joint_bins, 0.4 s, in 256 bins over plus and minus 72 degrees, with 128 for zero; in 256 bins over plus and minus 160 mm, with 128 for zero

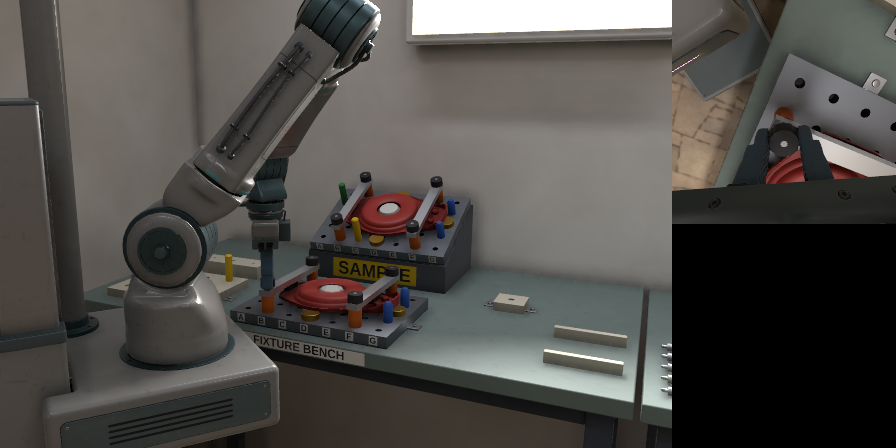R joints 26 37 83 142 -55 47 122, 278 204 85, 1 0 -100, 39 92 0, 27. Torso joints 499. Base. Camera -140 -925 455, 43 87 -22, 90 -45 0

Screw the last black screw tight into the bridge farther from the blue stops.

115 105 107 127 155 111 185 1 128 128 128 128
